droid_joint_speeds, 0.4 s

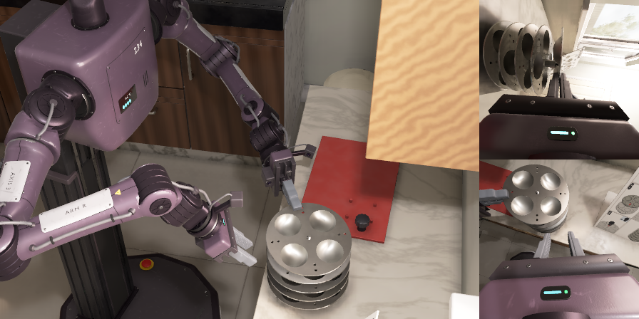R joints 58 74 -53 123 -64 -11 -82, 503 -216 214, 49 33 -81, 56 -83 0, 35. L joints 14 35 -42 110 -11 -9 -54, 534 -27 174, 65 -75 -15, 10 -11 99, 2. Torso joints 780. Base. Camera 931 -1078 1387, -33 65 -69, 91 41 -4

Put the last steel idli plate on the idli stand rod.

[0.00, 0.00, 0.00, 0.00, 0.00, 0.00, 0.00, 0.69, -0.10, -0.05, -0.03, -0.17, 0.17, 0.37, -0.16, 0.80, 0.000, 0.000, 0.000, 0.000]
